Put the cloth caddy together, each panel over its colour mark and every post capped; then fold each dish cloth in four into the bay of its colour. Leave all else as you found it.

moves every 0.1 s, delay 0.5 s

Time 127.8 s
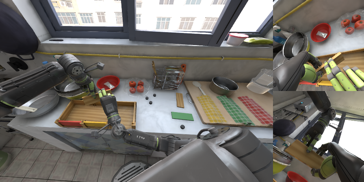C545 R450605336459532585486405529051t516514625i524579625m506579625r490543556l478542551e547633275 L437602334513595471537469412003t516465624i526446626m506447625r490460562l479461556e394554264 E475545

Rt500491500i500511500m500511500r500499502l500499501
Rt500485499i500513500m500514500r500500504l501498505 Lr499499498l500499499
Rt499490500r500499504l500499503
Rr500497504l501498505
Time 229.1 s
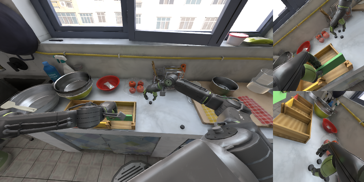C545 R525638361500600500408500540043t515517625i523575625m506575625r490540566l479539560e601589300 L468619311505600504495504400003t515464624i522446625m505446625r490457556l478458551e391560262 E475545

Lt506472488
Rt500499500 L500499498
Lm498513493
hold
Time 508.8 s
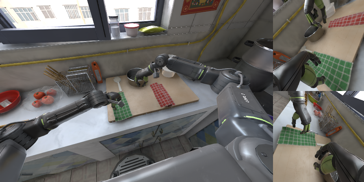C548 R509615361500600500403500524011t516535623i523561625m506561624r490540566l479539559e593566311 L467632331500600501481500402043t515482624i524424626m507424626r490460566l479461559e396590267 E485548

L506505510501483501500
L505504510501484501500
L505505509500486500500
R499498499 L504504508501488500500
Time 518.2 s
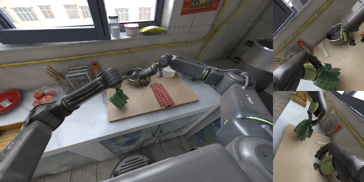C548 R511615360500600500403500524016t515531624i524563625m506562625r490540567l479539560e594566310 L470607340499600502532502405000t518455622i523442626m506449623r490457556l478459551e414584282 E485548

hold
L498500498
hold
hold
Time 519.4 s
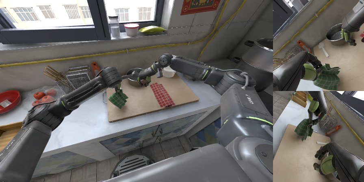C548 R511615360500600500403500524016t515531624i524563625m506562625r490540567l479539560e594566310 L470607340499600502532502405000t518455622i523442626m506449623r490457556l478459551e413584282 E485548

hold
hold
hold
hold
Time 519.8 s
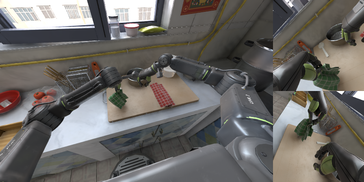C548 R511615360500600500403500524016t515531624i524563625m506562625r490540567l479539560e594566310 L470607340499600502532502405000t518455622i523442626m506449623r490457556l478459551e413584282 E485548

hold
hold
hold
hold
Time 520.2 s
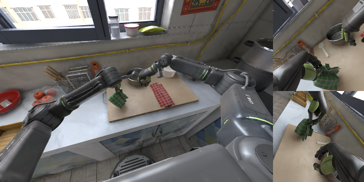C548 R511615360500600500403500524016t515531624i524563625m506562625r490540567l479539560e594566310 L470607340499600502532502405000t518455622i523442626m506449623r490457556l478459551e413584282 E485548

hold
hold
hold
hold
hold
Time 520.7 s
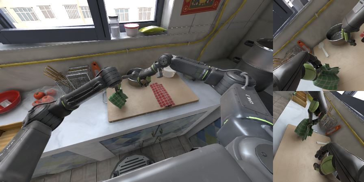C548 R511615360500600500403500524016t515531624i524563625m506562625r490540567l479539560e594566310 L470607340499600502532502405000t518455622i523442626m506449623r490457556l478459551e413584282 E485548

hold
L496498498
L492498496500501499500
L486498494500501498500
L479497492501501498500
L471496490501501497500
L464496488501501496500e468500478
L459496487501501496500e463499472
L456495486501501496500i497519492e463498468
L456495485501501496500e464498464
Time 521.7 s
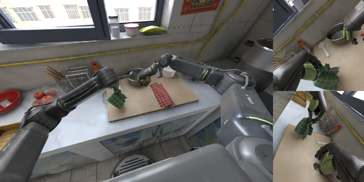C548 R511615360500600500403500524016t515531624i524563625m506562625r490540567l479539560e594566310 L466607339501600502531502405000t518455622i523442626m506449623r490457556l478459551e408585279 E485548

L455495484501501496500
L456495484501501496500
L456494484501501495500m499512493
L458494483501501495500
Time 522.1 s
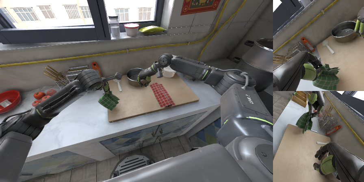C548 R511615360500600500403500524016t515531624i524563625m506562625r490540567l479539560e594566310 L450606334506600504530502405000t518455622i523442626m506449623r490457556l478459551e393585267 E485548

L459495481501501496500
L460495479501501496500m503509495
L460495477502500496500
L461496475502500496500m502510495
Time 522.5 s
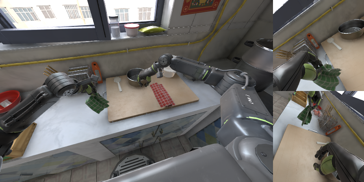C548 R512615361500600500403500524016t515531624i524563625m506562625r490540567l479539560e595566310 L432604328512599505528502404000t519455622i526443626m506449623r490457556l478459551e379583249 E485548

L462496473501500495500
L462495472501500495500m500511494
L462495472501500496500
L462496472501500496500
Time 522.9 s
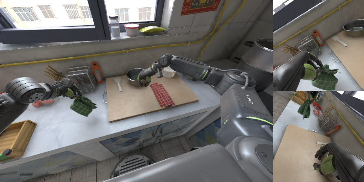C548 R512615361500600500403500524016t515531624i524563625m506562625r490540567l479539560e595566310 L412602318519598507527502404000t517453622i526443625m504450623r490457556l478459551e371577228 E485548

R501499500 L463497472501500495500t501473485
L463497472501500495500e509460467
L462496471501500496500
L465496469501500497500m497512493
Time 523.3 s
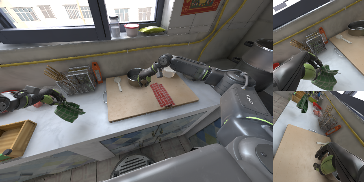C548 R512615361500600500403500524016t515531624i524563625m506562625r490540567l479539560e595566311 L396600307526596509527502404000t518454622i527443625m507450623r490457556l478459551e367563206 E485548

L468498468501500497500
L469498467501500497500
L470499466501500497500
L473500465500501497500
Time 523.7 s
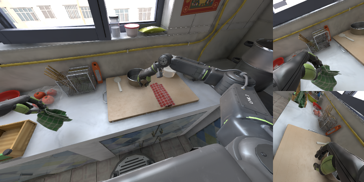C548 R512615361500600500403500524016t515531624i524563625m506562625r490540567l479539560e594566311 L382599297531594510527501404000t519453622i527443625m508449624r490457556l478459551e371545191 E485548

L473500464500501497500
L472499464
L470498465501500498500
L469500467501500498500
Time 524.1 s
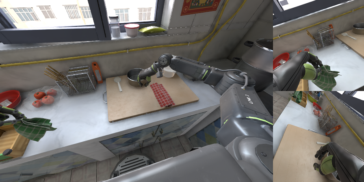C548 R512615361500600500403500524016t515531624i524563625m506562625r490540567l479539560e594566311 L367599283535593512528502404000t519453622i527443626m506449624r490457556l478459551e376538182 E485548

L469502470500500498500
L467504472
L465507475
L466508479
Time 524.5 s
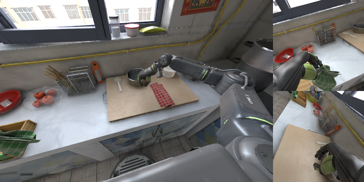C548 R512615361500600500403500524016t515531624i524563625m506562625r490540567l479539560e594566311 L355599268539591513528502404000t518453622i527443626m506449624r490457556l478459551e380539175 E485548

L468508484
L474506488500500500500
L479505491
L486503494
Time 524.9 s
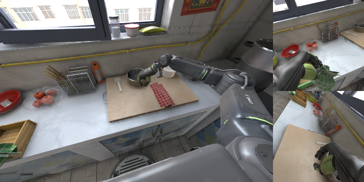C548 R512615361500600500403500524016t515531624i524563625m506562625r490540567l479539560e595566311 L341601255541590514528502404000t518453622i527443626m506450624r490457556l478459551e379543176 E485548

L492500496
hold
hold
hold
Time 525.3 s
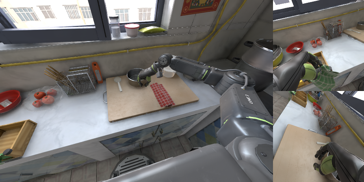C548 R512615361500600500403500524016t515531624i524563625m506562625r490540567l479539560e595566311 L328604249542590514528502404000t518453622i526443626m506450624r490457556l478459551e375547182 E485548

hold
hold
L502498500
hold
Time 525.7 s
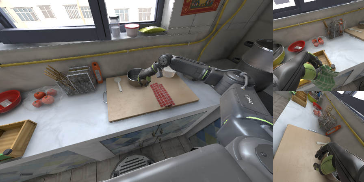C548 R512615361500600500403500524016t515531624i524563625m506562625r490540567l479539560e595566311 L324605247542590514528502404000t519453622i526443626m506450624r490457556l478459551e374548184 E485548

hold
hold
hold
hold
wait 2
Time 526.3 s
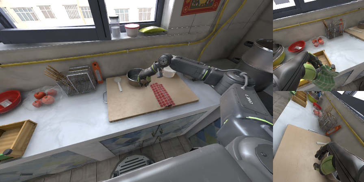C548 R512615361500600500403500524016t515531624i524563625m506562625r490540567l479539560e595566311 L324605248541590514528502404000t519453622i526443626m506450624r490457556l478459551e374548184 E485548

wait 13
L501501500
L501504500
L500509501
L499513502
L499517503
L500518503
L500518503
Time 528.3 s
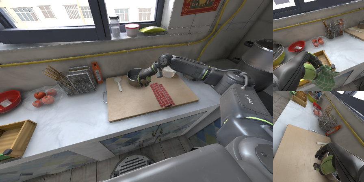C548 R512615361500600500403500524016t515531624i524563625m506562625r490540567l479539560e595566311 L324606248542590513528501404000t519453622i526443626m506450624r490457556l478459551e374549184 E485548

L500518504
L499515507500500502500
L498512510
L498508512499500503500
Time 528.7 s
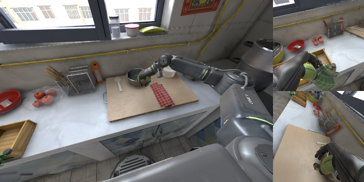C548 R512615361500600500403500524016t515531624i524563625m506562625r490540567l479539560e595566311 L323612249542590514528502404000t519453622i526443626m506450624r490457556l478459551e372551187 E485548

L499506514499500503500
L499505515499500503500
L498505515499500503500
L498505515500500503500
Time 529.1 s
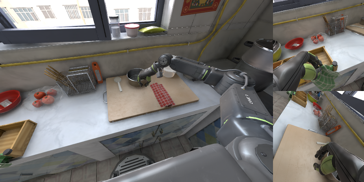C548 R512615361500600500403500524016t515531624i524563625m506562625r490540567l479539560e595566311 L322621252540590514528502404000t519453622i526443626m506450624r490457556l478459551e371553192 E485548

L498504515500500503500
L498504514499500504500
L498505515499500504500
L499505514499500505500
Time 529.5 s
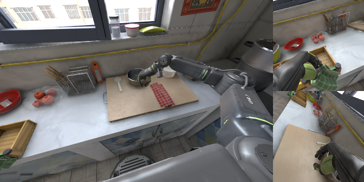C548 R512615361500600500403500524016t515531624i524563625m506562625r490540567l479539560e595566311 L321624258537592512528501404000t519453622i526443626m506450624r490457556l478459551e369556196 E485548

L501505513499500505500
L502506512499500506500
L502506513499500506500
L502506512499500506500
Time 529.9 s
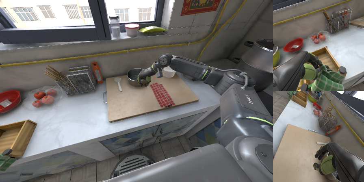C548 R512615361500600500403500524016t515531624i524563625m506562625r490540567l479539560e595566311 L320626264533594511528501404000t519454622i526443626m506450624r490457556l478459551e368558200 E485548

L503506512499500506500
L503506510498500506500
L503505509498500505500
L503503506499500504500
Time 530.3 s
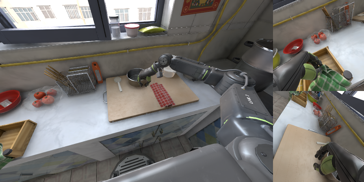C548 R512615361500600500403500524016t515531624i524563625m506562625r490540567l479539560e595566311 L319630270525596509527502404000t519454622i526443626m506450623r490457556l478459551e368558201 E485548

L502501503
hold
L501499500
hold
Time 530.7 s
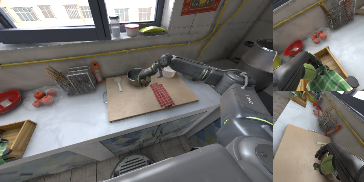C548 R512615361500600500403500524016t515531624i524563625m506562625r490540567l479539560e595566311 L319633275517598506527501404000t519454622i526443626m506450623r490457556l478459551e368559203 E485548

hold
hold
L502498502500501501500
L502498504500501502500
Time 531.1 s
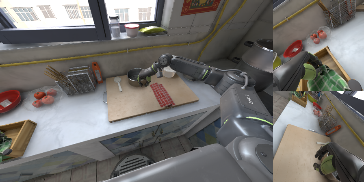C548 R512615361500600500403500524016t515531624i524563625m506562625r490540567l479539560e595566311 L320634277515599506527502404000t519454622i526443626m506450623r490457556l478459551e368559203 E485548

L502498508501502503500
L502498511501502504500
L502498512501502505500
L502498512501503505500
L502498512500503505500
L502499511500502505500
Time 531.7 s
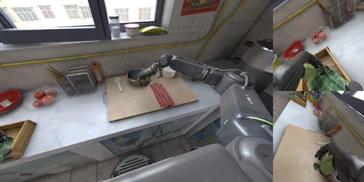C548 R512615361500600500403500524016t515531624i524563625m506562625r490540567l479539560e595566311 L320634279513599506525503403000t519454622i526443626m506450623r490457556l478459551e368560204 E485548

L502499511500501504500
L501498511500501503500
L501498512500500503500
L501498511500500503500
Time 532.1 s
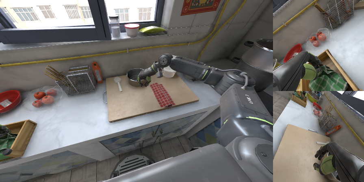C548 R512615361500600500403500524016t515531624i524563625m506562625r490540567l479539560e595566311 L320634285505600506521505402000t519454622i526443626m506450623r490457556l478459551e367560206 E485548

L501499509499500502500
L501499505499500502500
L502499502
L501498500
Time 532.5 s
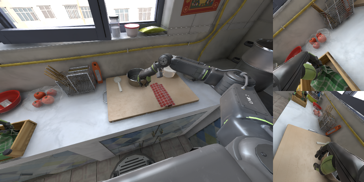C548 R512615361500600500403500524016t515531624i524563625m506562625r490540567l479539560e595566311 L320634289501600506520506402000t519454622i526443626m506450623r490457556l478459551e367561209 E485548

hold
hold
L501500499501500500500
L500502498503500500500
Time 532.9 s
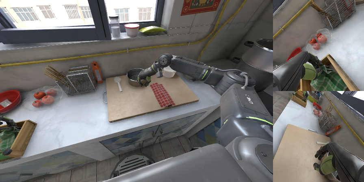C548 R512615361500600500403500524016t515531624i524563625m506562625r490540567l479539560e595566311 L319634292499600505520505402000t519454622i526443626m506450623r490457556l478459551e367562210 E485548

L500504495504500501500
L499506494505500501500
L499507494505500501500
L499507494504500501500
L499507495
